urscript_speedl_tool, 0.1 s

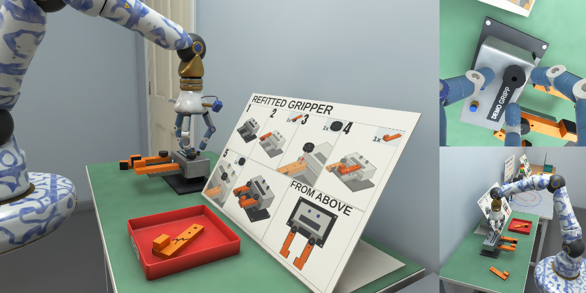R -73 193 768, 0 100 0, -94 0 -35, 43, tips 0 -29 146, 25 15 147, -25 15 147. Base. Camera 1165, 1 24 97, 100 -2 0

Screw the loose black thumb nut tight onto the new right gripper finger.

speedl(in_tool([-0.003, 0.009, 0.031, 0.00, 0.00, 0.00]), a=5)
rq_move(184)
set_thumb([0.000, 0.011, 0.000])
set_index([-0.020, -0.007, -0.012])
set_middle([0.029, -0.020, -0.011])
set_base([0.000, 0.000, 0.00])
